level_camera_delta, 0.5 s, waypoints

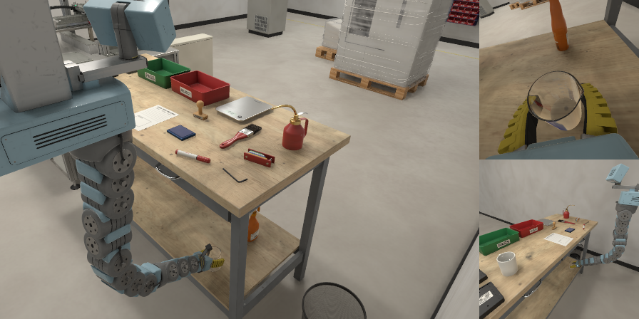R -75 1252 1068, 48 55 69, 82 0 -57, 67. Base. Camera 1555, 2 55 84, 100 -3 0

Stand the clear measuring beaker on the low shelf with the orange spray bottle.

R500502499500500500525 B500500500
